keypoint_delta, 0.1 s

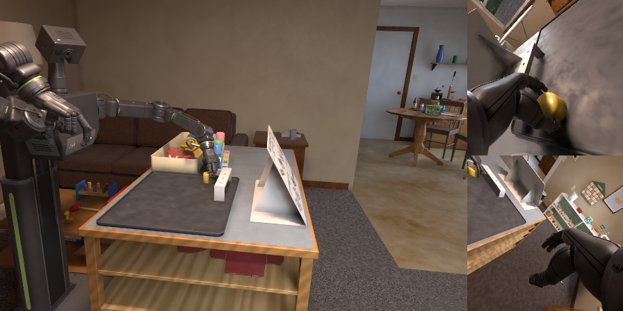R -376 188 729, 0 100 0, 98 0 18, 56, tips 13 5 105, 20 74 105, 5 74 105, -9 34 55, -18 33 50. L -93 485 1374, 0 100 0, -44 0 90, 59, tips 13 -5 105, 20 -77 106, 5 -75 105, -8 -34 55, -18 -33 49. Base. Camera 521, 1 27 96, 100 -4 0

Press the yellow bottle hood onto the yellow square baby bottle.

R500500500496500499504500501t500500500i500500500r500500500l500500500 L500503500505500491496500510t500494500i500507500m500507500r500501500l500500501 B500500500
